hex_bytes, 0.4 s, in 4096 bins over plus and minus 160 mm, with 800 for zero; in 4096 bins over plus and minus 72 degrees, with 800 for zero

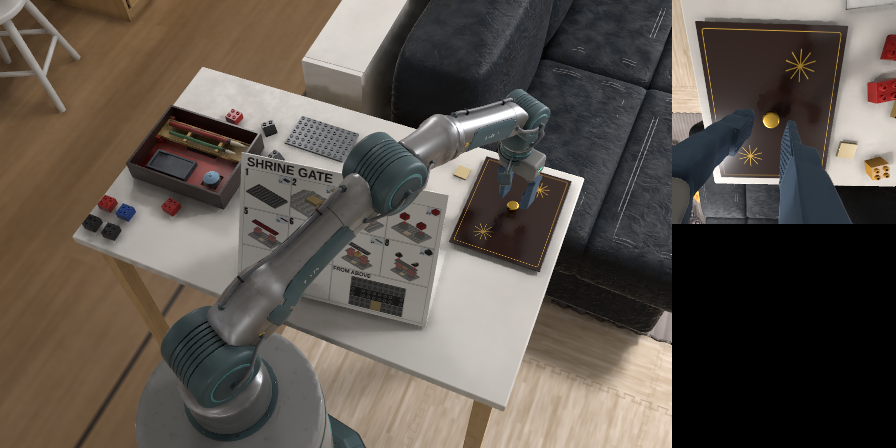R 283 1308 961, 0 100 1, -76 0 64, 37. Base. Camera 1376, -6 82 56, 100 7 0

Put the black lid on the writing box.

7F97E77FE8058057F1956800800800
